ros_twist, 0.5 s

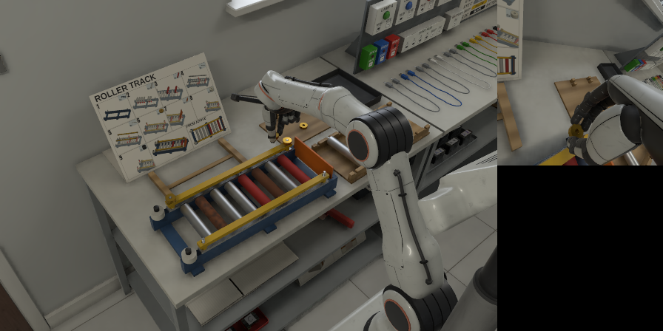R 755 -176 131, -2 1 -100, 62 -79 -2, 20, tips 22 47 176, 33 88 177, 9 87 177, -14 60 80, -31 59 73. Base. Camera -125 565 1106, 58 -42 -70, -59 -81 0

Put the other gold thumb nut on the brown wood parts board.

twist: {linear: {x: 0.105, y: -0.199, z: -0.121}, angular: {x: 0.00, y: 0.00, z: 0.15}}
gripper: {position: 0.005}
thumb: {thumb_x: 0.000, thumb_y: 0.000, thumb_z: 0.000}
index: {index_x: 0.000, index_y: 0.000, index_z: 0.000}
middle: {middle_x: 0.000, middle_y: 0.000, middle_z: 0.000}
ring: {ring_x: 0.000, ring_y: 0.000, ring_z: 0.000}
little: {little_x: 0.000, little_y: 0.000, little_z: 0.000}
cmd_vel: {linear: {x: 0.000, y: 0.000}, angular: {z: 0.000}}
